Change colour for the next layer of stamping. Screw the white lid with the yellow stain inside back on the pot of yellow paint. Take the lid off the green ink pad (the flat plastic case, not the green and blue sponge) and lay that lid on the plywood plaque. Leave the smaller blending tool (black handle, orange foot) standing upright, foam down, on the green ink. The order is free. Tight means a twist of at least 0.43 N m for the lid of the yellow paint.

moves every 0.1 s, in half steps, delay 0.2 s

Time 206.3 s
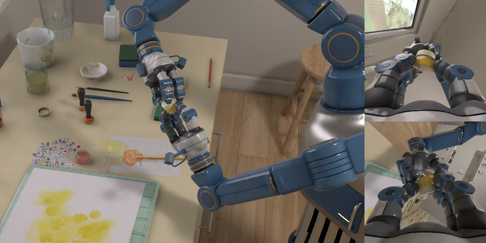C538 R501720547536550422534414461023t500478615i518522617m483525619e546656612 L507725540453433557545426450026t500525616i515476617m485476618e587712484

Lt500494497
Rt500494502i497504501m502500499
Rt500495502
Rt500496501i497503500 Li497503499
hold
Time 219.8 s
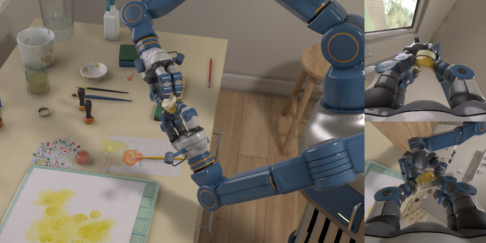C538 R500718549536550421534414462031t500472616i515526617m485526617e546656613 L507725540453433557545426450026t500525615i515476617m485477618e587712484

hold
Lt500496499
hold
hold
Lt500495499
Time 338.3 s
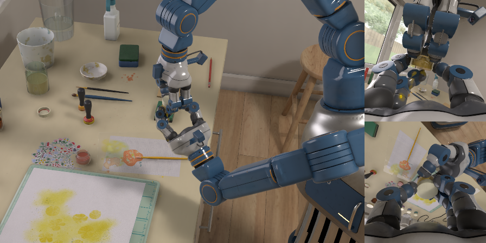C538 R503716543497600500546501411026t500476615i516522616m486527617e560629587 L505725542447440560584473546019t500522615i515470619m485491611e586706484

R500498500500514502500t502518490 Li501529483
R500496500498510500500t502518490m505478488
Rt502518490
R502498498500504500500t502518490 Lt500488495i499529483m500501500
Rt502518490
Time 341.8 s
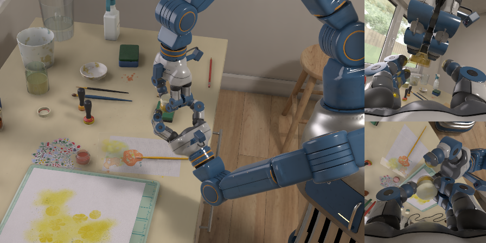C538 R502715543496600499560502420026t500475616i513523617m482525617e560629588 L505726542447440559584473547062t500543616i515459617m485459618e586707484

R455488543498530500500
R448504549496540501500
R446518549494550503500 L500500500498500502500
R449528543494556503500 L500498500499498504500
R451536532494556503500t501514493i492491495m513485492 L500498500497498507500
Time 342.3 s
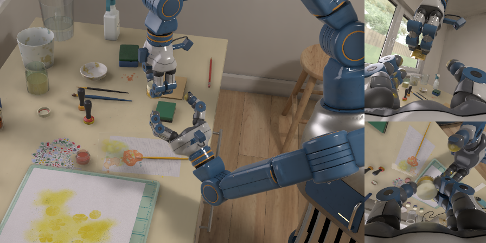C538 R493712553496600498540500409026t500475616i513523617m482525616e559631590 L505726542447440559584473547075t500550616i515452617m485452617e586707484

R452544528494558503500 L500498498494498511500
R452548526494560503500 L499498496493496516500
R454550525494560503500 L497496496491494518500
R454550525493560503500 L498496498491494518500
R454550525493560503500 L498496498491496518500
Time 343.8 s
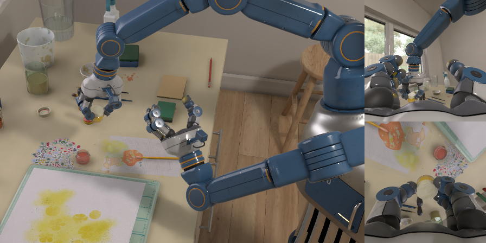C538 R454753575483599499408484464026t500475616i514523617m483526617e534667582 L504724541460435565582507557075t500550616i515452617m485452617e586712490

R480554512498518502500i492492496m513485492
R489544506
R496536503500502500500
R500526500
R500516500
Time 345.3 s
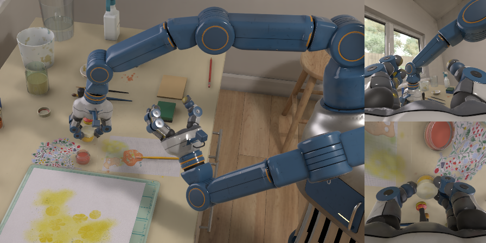C538 R448773579482598501403483485027t500475616i515523617m485526617e529691581 L504724541460435565582506557075t500550616i515452617m485452617e586712490

hold
hold
hold
hold
hold
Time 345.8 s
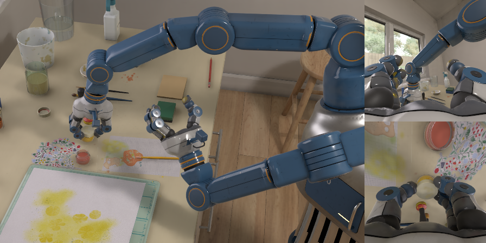C538 R448773579482598501403483485026t500475616i515523617m485526617e529691581 L504724541460435565582506557075t500550616i515452617m485452617e586712490

hold
hold
hold
hold
hold
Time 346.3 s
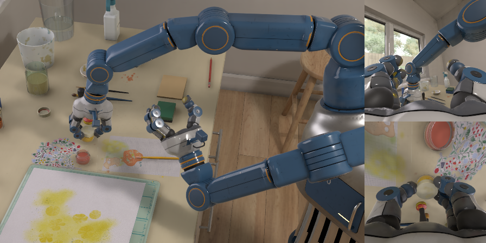C538 R448773579482598501403483485026t500475616i515523617m485526617e529691581 L504724541460435565582506557075t500550616i515452617m485452617e586712490

hold
hold
hold
hold
hold
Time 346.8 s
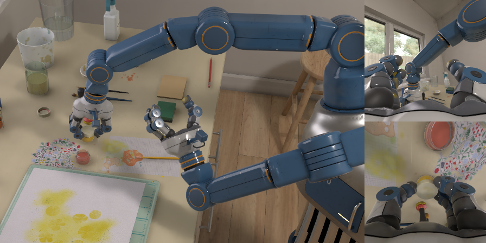C538 R448773579482598501403483485026t500475616i515523617m485526617e529691581 L504724541460435565582506557075t500550616i515452617m485452617e586712490

hold
hold
Ri492493497m511484492
hold
R500500500t500512494i492495497m510487493
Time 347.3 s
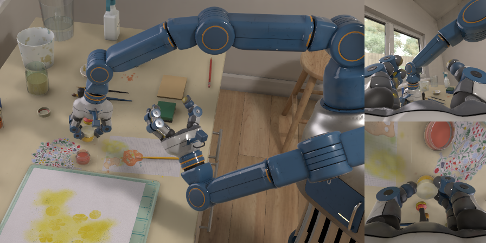C538 R448773579482598501403483485026t500475616i515523617m485526617e529691581 L504724541460435565582506557075t500550616i515452617m485452617e586712490

R500504500t500509496i492496498m508489495
R502508500t500508497i493497499m507490496
R502508500t500507497i494498499m506491496
R502508500t500506498m506492497
R500508500i495498499m505492497
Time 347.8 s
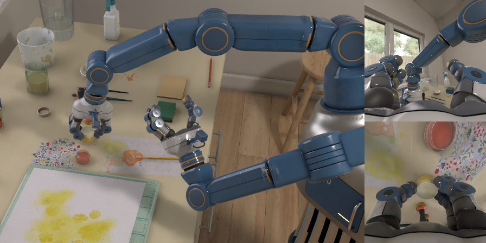C538 R448774579482598501403483485027t500475616i515523617m485527617e529692581 L504724541460435565582506557075t500550616i515452617m485452617e586712490

R500506502t500505498
R502508502i496499499m505493497
R500500500
hold
hold
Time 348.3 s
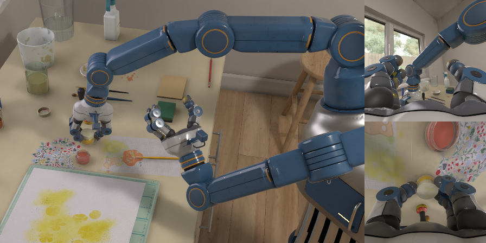C538 R448775579482598501403482485027t500476615i515524617m484527618e529693581 L504724541460435565582507557075t500550616i515452617m485452617e586712490

hold
hold
hold
hold
Rt500504499
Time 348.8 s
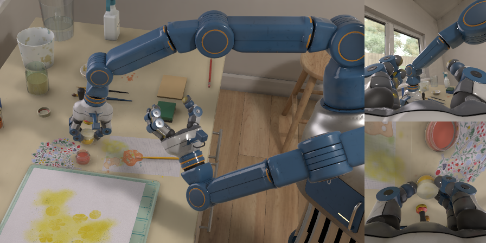C538 R448775579482598501403483485028t500476615i515524617m484527618e529694580 L504724541460435565582506557075t500550616i515452617m485452617e586712490

Rm505493498
hold
hold
hold
hold
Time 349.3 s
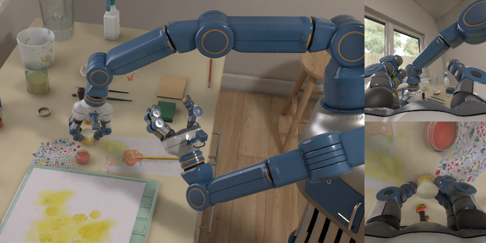C538 R448775579482598501403483485028t500475616i515524617m484528618e529693580 L504724541460435565582506557075t500550616i515452617m485452617e586712490

hold
hold
R502500500t500502499i498499500m502496499
Rt500499500i500499500m500499500
Ri500501500m500501500
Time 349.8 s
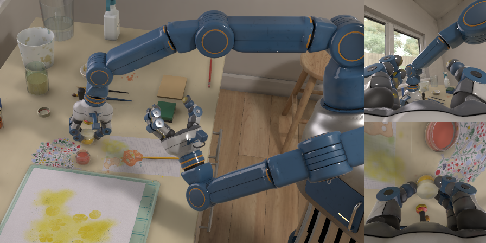C538 R448775579482598501403483485028t500475616i515524617m484528618e529693580 L504724541460435565582506557075t500550616i515452617m485452617e586712490

Rt500498500i500502500m501502500
Rt500498500i499503500m501503500
Rt500497500i499504500m501503500
Rt500491500i499509500m501508499
Rt500491500m501506499
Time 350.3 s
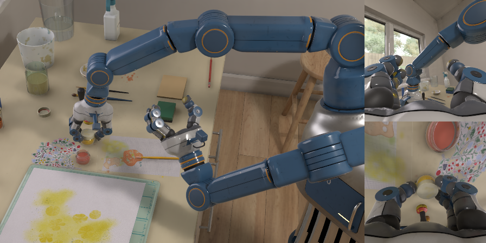C538 R448775578482598501403483485032t500473616i516526617m484530618e529693580 L504724541460435565582506557075t500550616i515452617m485452617e586712490

Ri500506500m501503499
hold
hold
hold
hold
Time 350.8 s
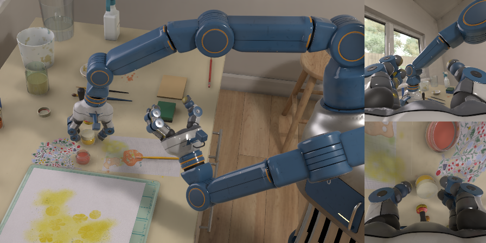C538 R448775578482598501403483485048t500465616i515534617m485535617e529693580 L504724541460435565582506557075t500550616i515452617m485452617e586712490

hold
hold
hold
hold
hold
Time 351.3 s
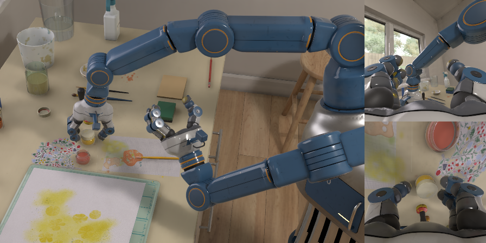C538 R448775579482598501403483485048t500464616i515535617m485535617e529693580 L504724541460435565582506557075t500550616i515452617m485452617e586712490

hold
hold
R500492502t500497500i500503500m500503500
R500484502t500491500i500509500m500508500
R498470500t500486500i500514500m500514500
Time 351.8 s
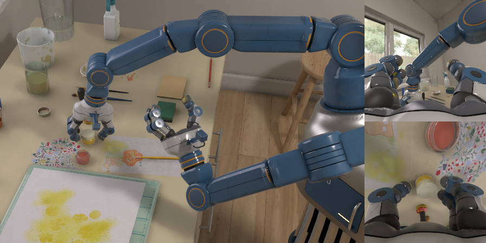C538 R448775579482598501403483485048t500464616i515535617m485535617e529693580 L504724541460435565582506557075t500550616i515452617m485452617e586712490

R499458504498504502500t500483500i500517500m500517500
R501444514497510507500i500514500m500514500
R505436526496518509500
R510436541491530516500
R519442553488538521500t500498500
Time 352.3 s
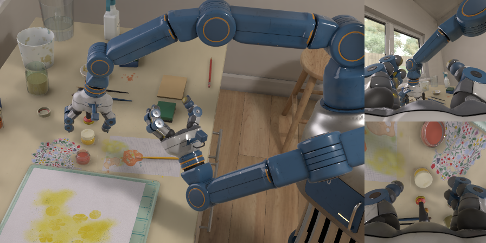C538 R447766580480598500403480489079t500448616i515550618m485550618e530683582 L504724541460435565582506557075t500550616i515452617m485452617e586712490

R530452559484544523500
R540466559482546524500
R552484555480548524500
R559500550479548527500
R568514546477546527500
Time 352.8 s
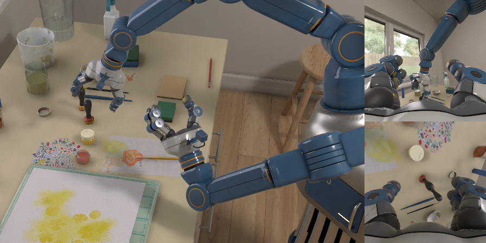C538 R454752594461592499411463527087t500444616i515554618m485554617e538658591 L504724541460435565582507556075t500550616i515452617m485452617e586712490

R577524542474544525500
R584528534472544526500
R587528530473544528500
R592528523471542528500
R593526518469540529500
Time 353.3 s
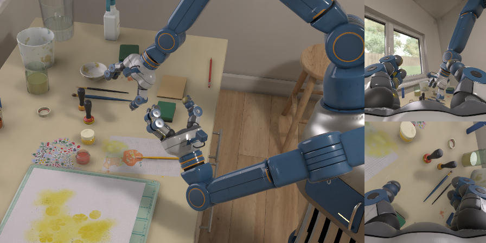C538 R473757606440580501443456570088t500444616i515555618m485554617e548649607 L504724541460435565582507556075t500550616i515452617m485452617e586712490

R596526514469538529500
R596526510469538529500
R587522507470534526500
R573518506476528523500
R552514504483520518500
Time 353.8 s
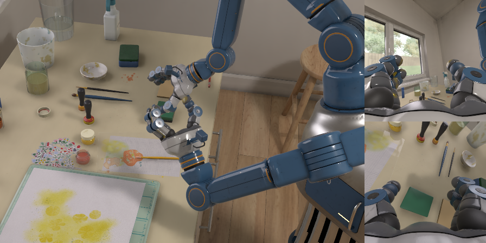C538 R499764611423563508486471595088t500444616i515555618m485554617e555657627 L504724541460435565582507556075t500550616i515452617m485452617e586712490

R533510502490512512500
R515506501495506505500
hold
hold
hold
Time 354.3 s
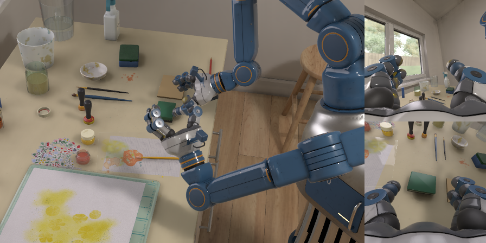C538 R512767612416553514506484599088t500444616i515555618m485554617e557667635 L504724541460435565582506557075t500550616i515452617m485452617e586712490

hold
hold
hold
hold
hold
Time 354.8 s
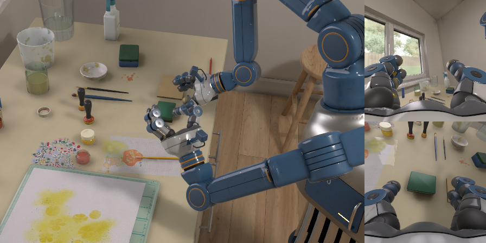C538 R512767612417553514506484599088t500444616i515555618m485554617e557667635 L504724541460435565582506557075t500550616i515452617m485452617e586712490

hold
hold
hold
hold
R500500498
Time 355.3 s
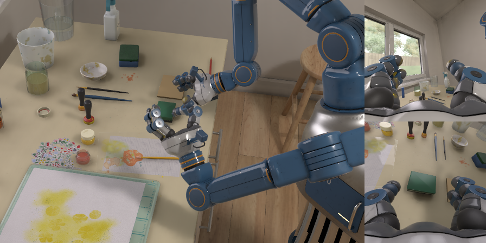C538 R512767612417553514506484599088t500444616i515555618m485554617e557667635 L504724541460435565582506557075t500550616i515452617m485452617e586712490

hold
R500500500
hold
hold
hold
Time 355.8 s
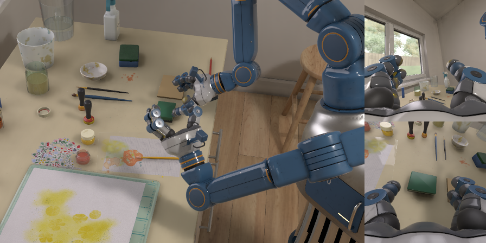C538 R511767611417553514506484599088t500444616i515555618m485554617e557667635 L504724541460435565582506557075t500550616i515452617m485452617e586712490

hold
hold
hold
hold
hold
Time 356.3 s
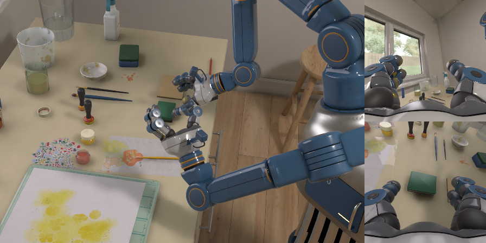C538 R512767611417553514506484599088t500444616i515555618m485554617e557667635 L504724541460435565582506557075t500550616i515452617m485452617e586712490

hold
hold
hold
hold
hold
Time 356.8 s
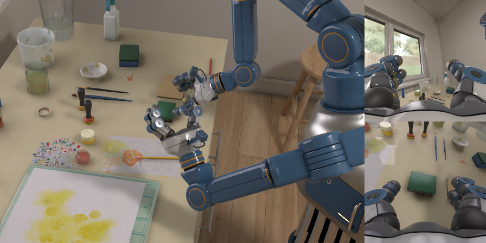C538 R512767611417553514506484599088t500444616i515555618m485554617e557667635 L504724541460435565582506557075t500550616i515452617m485452617e586712490

hold
hold
hold
hold
hold
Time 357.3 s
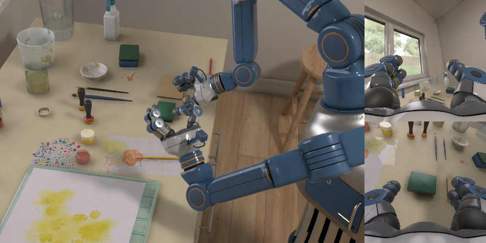C538 R512767611417553514506484599088t500444616i515555618m485554617e557667635 L504724541460435565582506557075t500550616i515452617m485452617e586712490

hold
R498504500
R494508499
R486514501
R480518502
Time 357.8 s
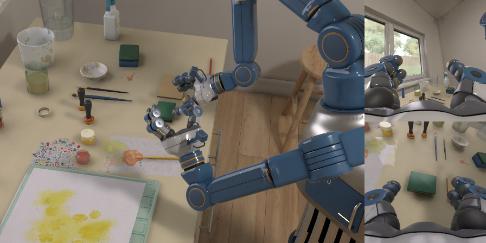C538 R511767611417553514506484599088t500444616i515555618m485554617e556668635 L504724541460435565582506557075t500550616i515452617m485452617e586712490

R476524501
R476526501500502500500
R478524500
R480520500
R486514501
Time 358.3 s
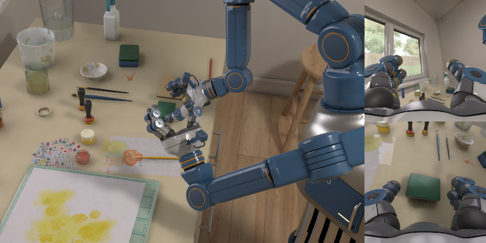C538 R506773612417553514507484599088t500444616i515555618m485554617e554673635 L504724541460435565582506557075t500550616i515452617m485452617e586712490

R490510500
R492506502
R496504501
hold
R500500500
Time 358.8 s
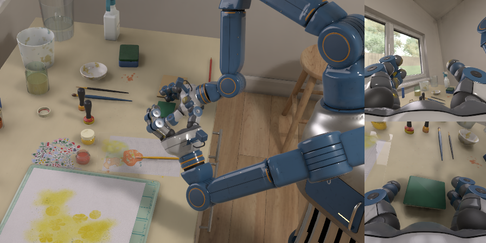C538 R502777612417553514507484599088t500444616i515555618m485554617e552677634 L504724541460435565582506557075t500550616i515452617m485452617e586712490

hold
hold
hold
hold
hold
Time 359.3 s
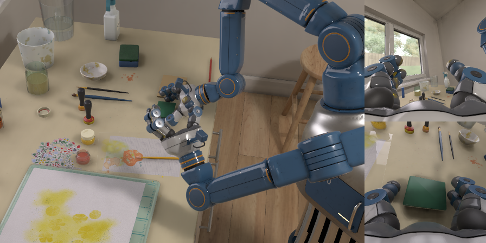C538 R502777612417553514507484599088t500444616i515555618m485554617e552677634 L504724541460435565582506557075t500550616i515452617m485452617e586712490

hold
hold
hold
hold
hold
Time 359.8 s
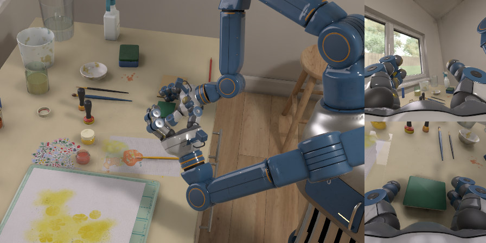C538 R502777612417553514507484599088t500444616i515555618m485554617e552677634 L504724541460435565582506557075t500550616i515452617m485452617e586712490

hold
hold
hold
hold
hold
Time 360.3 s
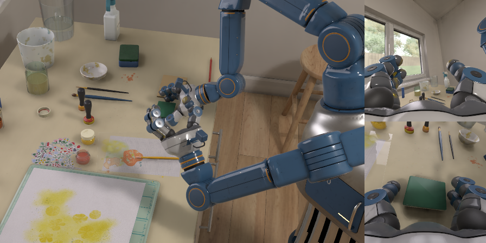C538 R502777612417553514507484599088t500444616i515555618m485554617e552677634 L504724541460435565582506557075t500550616i515452617m485452617e586712490

hold
hold
hold
hold
hold
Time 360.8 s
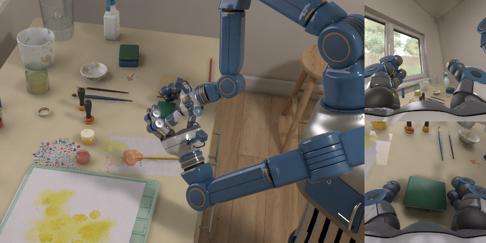C538 R502777612417553514507484599088t500444616i515555618m485554617e552677634 L504724541460435565582506557075t500550616i515452617m485452617e586712490

hold
hold
hold
hold
hold
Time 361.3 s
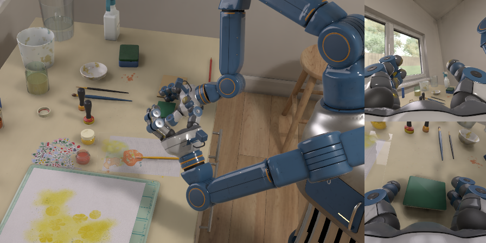C538 R502777612417553514507484599088t500444616i515555618m485554617e552677634 L504724541460435565582506557075t500550616i515452617m485452617e586712490

hold
hold
hold
hold
hold
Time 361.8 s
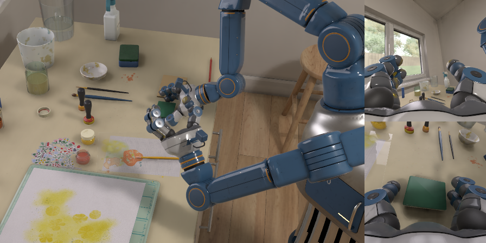C538 R502777612417553514507484599088t500444616i515555618m485554617e552677634 L504724541460435565582506557075t500550616i515452617m485452617e586712490

hold
hold
hold
hold
hold
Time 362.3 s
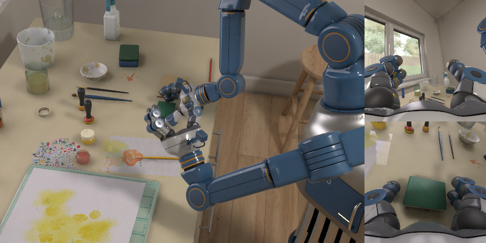C538 R502777612417553514507484599088t500444616i515555618m485554617e552677634 L504724541460435565582506557075t500550616i515452617m485452617e586712490

hold
hold
hold
hold
hold
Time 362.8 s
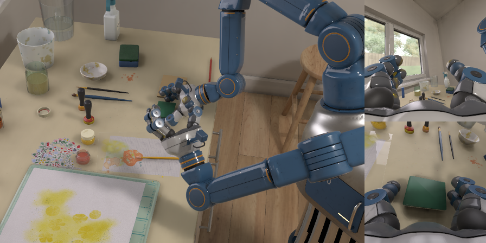C538 R502777612417553514507484599088t500444616i515555618m485554617e552677634 L504724541460435565582506557075t500550616i515452617m485452617e586712490

R501502504
R499506506
hold
hold
hold
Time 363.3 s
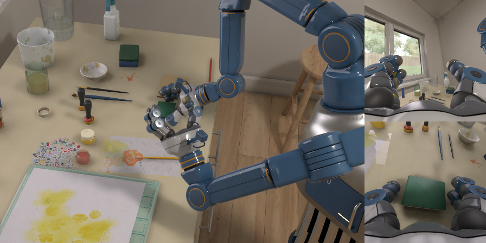C538 R501778612417553514507484599088t500444616i515555618m485554617e552678634 L504724541460435565582506557075t500550616i515452617m485452617e586712490

hold
hold
hold
hold
hold
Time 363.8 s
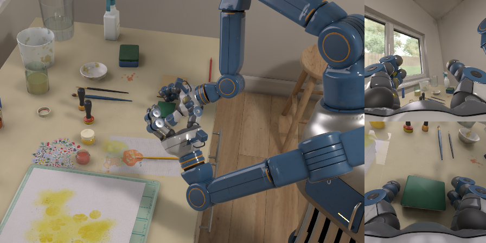C538 R501778612417553514507485599088t500444616i515555618m485554617e552678634 L504724541460435565582507557075t500550616i515452617m485452617e586712490

hold
hold
Rt500500499
hold
hold
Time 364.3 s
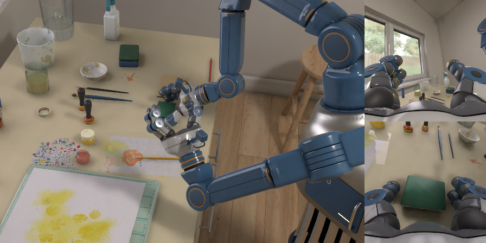C538 R501778612417553514507485599088t500444616i515555618m485554617e552678634 L504724541460435565582506557075t500550616i515452617m485452617e586712490

hold
hold
hold
Rt500500501
R502500502
